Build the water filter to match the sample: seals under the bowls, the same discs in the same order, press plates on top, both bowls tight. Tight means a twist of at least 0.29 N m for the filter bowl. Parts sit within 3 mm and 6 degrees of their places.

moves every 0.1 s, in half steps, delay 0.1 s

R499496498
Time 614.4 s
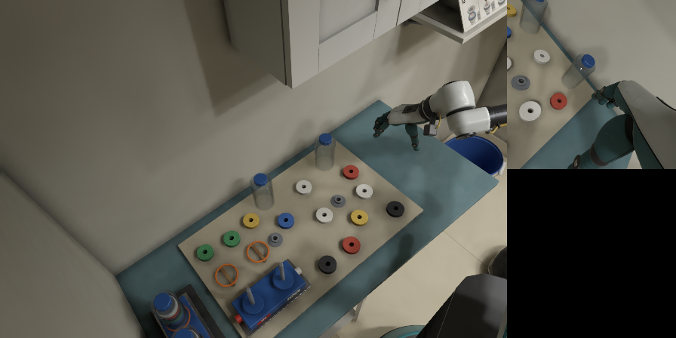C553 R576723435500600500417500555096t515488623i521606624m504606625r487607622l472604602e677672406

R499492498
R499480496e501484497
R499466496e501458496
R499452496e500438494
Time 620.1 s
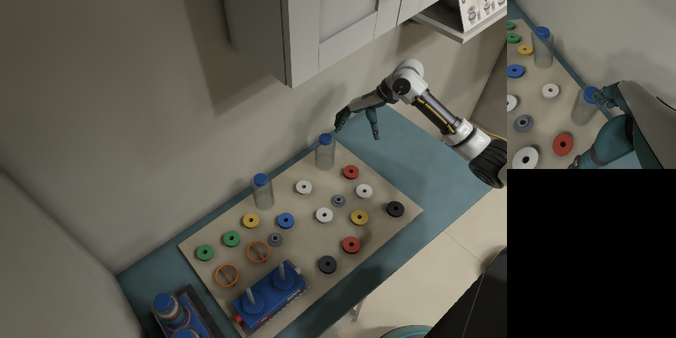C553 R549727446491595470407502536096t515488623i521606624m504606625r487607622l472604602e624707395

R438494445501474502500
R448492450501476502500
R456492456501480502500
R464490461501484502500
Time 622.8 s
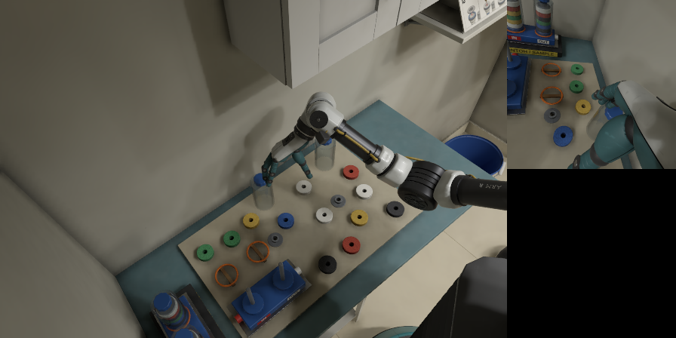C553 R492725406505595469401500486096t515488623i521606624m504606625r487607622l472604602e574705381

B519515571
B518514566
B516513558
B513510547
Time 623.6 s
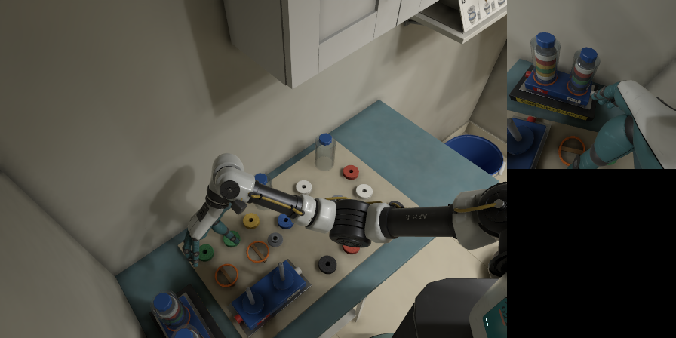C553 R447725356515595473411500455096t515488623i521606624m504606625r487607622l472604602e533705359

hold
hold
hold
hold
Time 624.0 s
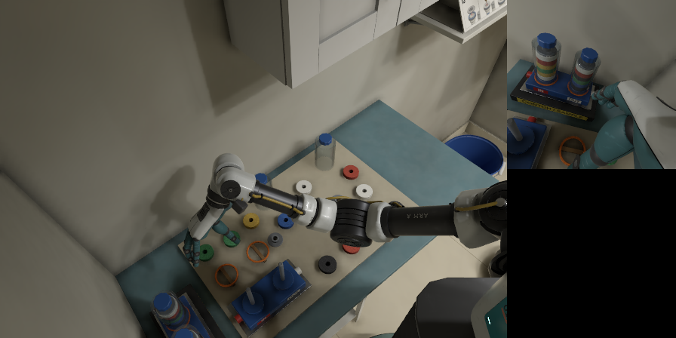C553 R448725356514595472411500455096t515488623i521606624m504606625r487607622l472604602e533705359

hold
hold
hold
hold
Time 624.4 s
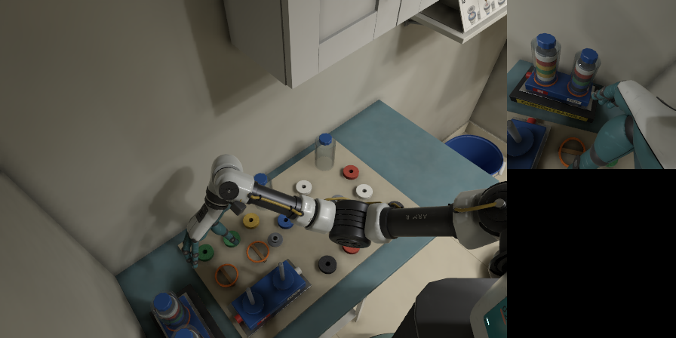C553 R447725356514595472411500455096t515488623i521606624m504606625r487607622l472604602e533705359

hold
Rm500497500
Ri498500500m500480498r500487501l500497502
Ri496500500m500453483r500460494l502476507
Ri495500500m502444459r502439468l506444494
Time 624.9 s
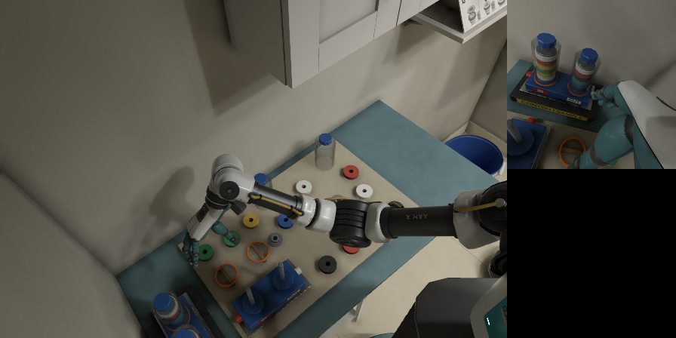C553 R447725356514595472411500455096t515488623i521606624m504600625r487604622l472604603e533705359

Rm503461454r503449451l507439465
Ri498500500m502485467r502476453l504462454
Rr501496474l501491465
Rl500500488
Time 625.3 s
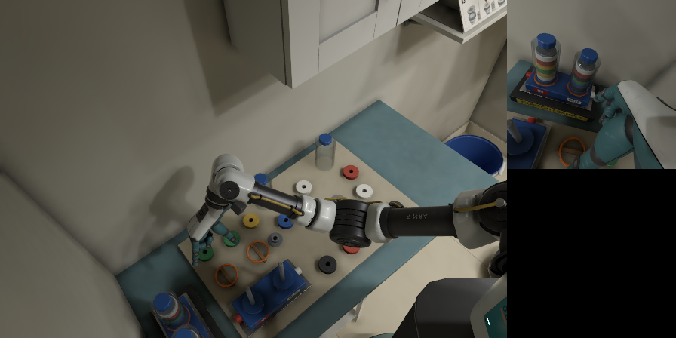C553 R447725356514595472411500455071t515488623i516604624m506544578r490540576l479538575e533705359

Rt500502501i500498501l501501495
R502508499t500505501i500496501
R503524501
R501552504t500507501i500494501
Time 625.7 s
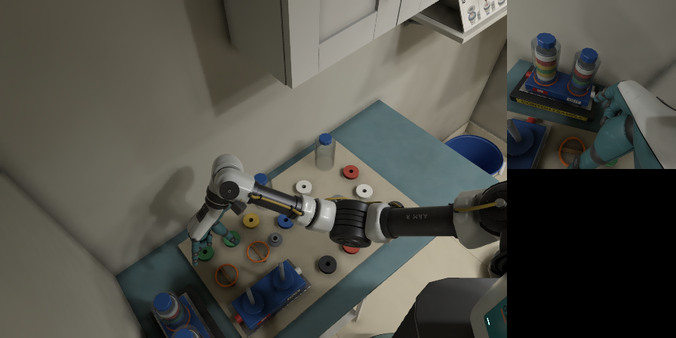C553 R447726356514595472411500455069t515489623i516603625m506544575r490541567l479539561e533705359

R501578504t500505502i500494502m500500499r500500499l500500499
R501592504t500500501i500498500
R501596504t500499500i500498500
R501586502t500502501i500494501m500500498r500500498l500500498
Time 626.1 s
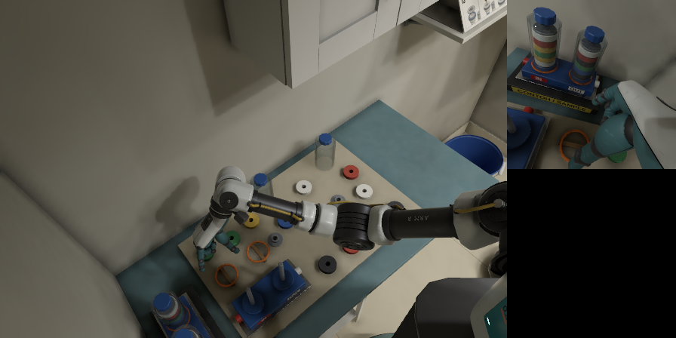C553 R447741357515595472411500454060t515496625i516598626m506544574r490541566l479539560e535708358

R503578501501498502500t500505501i500495500m500500497r500500497l501500497
R503548501m500500497r500500497
R502518499m500500497r500500497l501501497
Rm500500497r500500497
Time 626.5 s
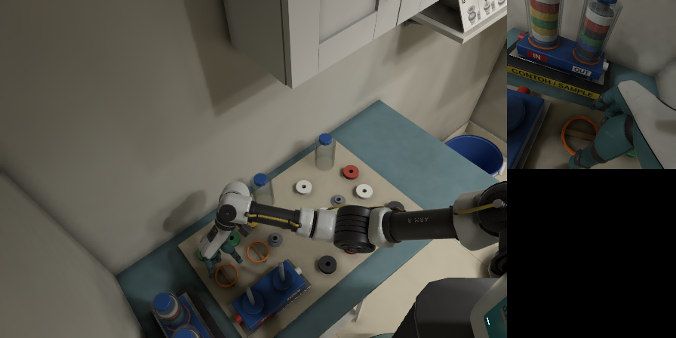C553 R447758358515595472411500454052t515499626i516586628m506544571r490540563l479539557e535708357

Rm500500497r500500497l500500498
Rm500500497r500500497l500500498
Rm500500497r500501498l500501498
Rm500500497
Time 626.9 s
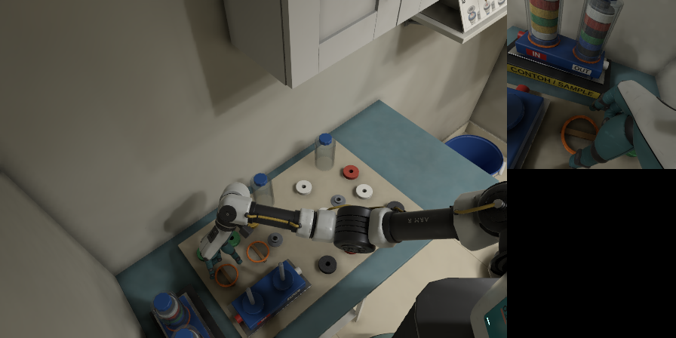C553 R447758358514595472411500454050t515499626i516586628m506544567r490540560l479540554e535709357

Rm500501498r500501499l500501499
Rr499501499
hold
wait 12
R501512497
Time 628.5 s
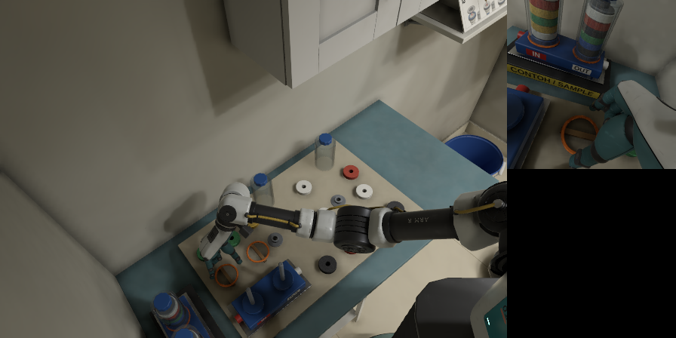C553 R447758358514595472411500454051t515499626i516586628m506545564r490542558l478541552e535709357

R501528497
R503536497
R501532497
R501526497
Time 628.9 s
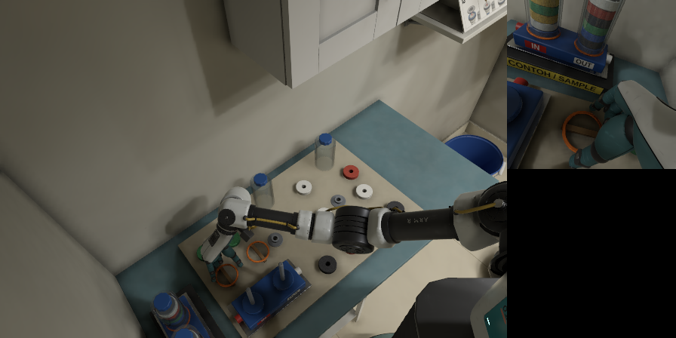C553 R447764358514595472411500454051t515499626i516586628m506545564r490542558l478541552e534708356

R501516497
R503506497
R503500497
hold
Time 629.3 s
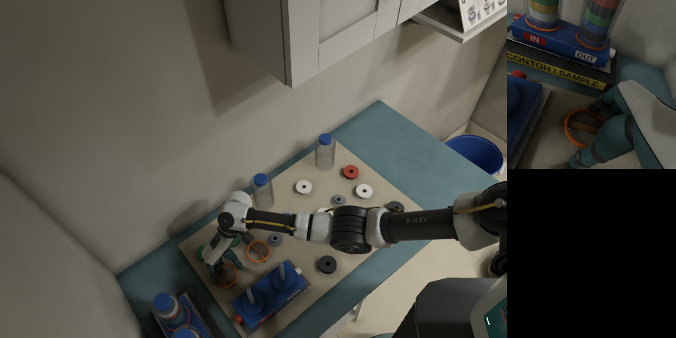C553 R447768358514595472411500454051t515499626i516586628m506545564r490542558l478541552e532706356

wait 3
Rt500501501i500503499r500501499l500500499
Rm500500499l500501499
Rr500501499
Rt500501500m500500499r500501499
Rm500500499
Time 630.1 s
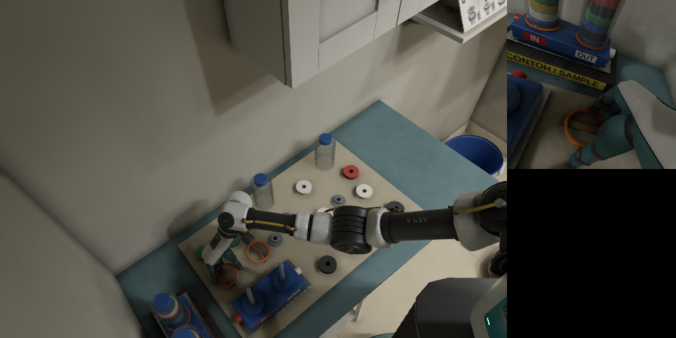C553 R447768358514595472411500454049t516501626i516585628m506545564r490543557l478542552e532706356

Rl500500499
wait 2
R504490499
R504478499
R502448499
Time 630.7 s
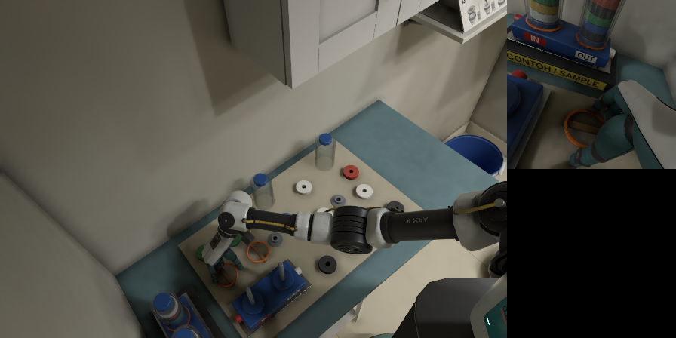C553 R447767358514595472411500454049t515501626i516585629m506545563r490543556l478542551e533707356

R501420497500502500500
R503418497t499502498i499507497m500499512r500497510l501497509
R505454496500502500500t500504498i499506497
Rt500504498
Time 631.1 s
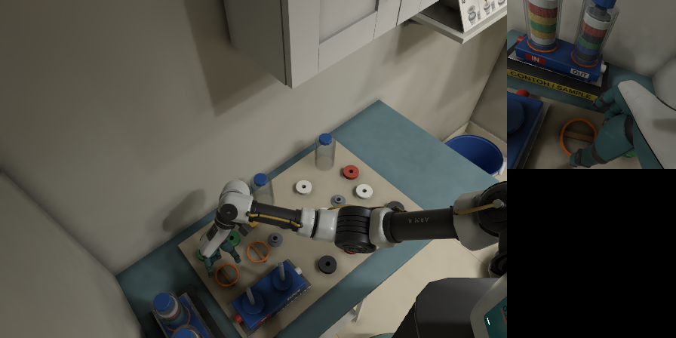C553 R447754358514595472411500455048t515503626i515588628m506543569r490541561l478540555e535709357

Rt500507499i500496498
R501496497t500504500i500498500
Rt500504500i500496500
Rt500503500i500497500m500500499
